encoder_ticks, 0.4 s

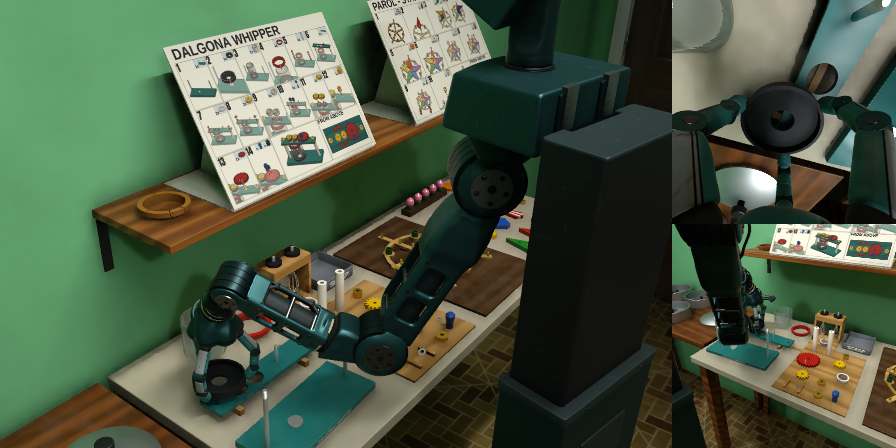R joints -48 20 102 -28 -91 -142, 414 291 852, 1 0 -100, -100 -3 -1, 91, tips 0 -56 152, 45 26 152, -46 27 152. Torso joints 649. Base. Camera -525 797 1698, 68 -57 -45, -64 -77 0
1501,2273,3208,1725,1012,434,91,0,-56,152,45,26,152,-46,27,152,649,0,0,2048

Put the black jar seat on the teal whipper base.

1511,2157,3390,1817,1003,285,76,0,-42,151,28,16,149,-28,16,149,649,0,0,2048
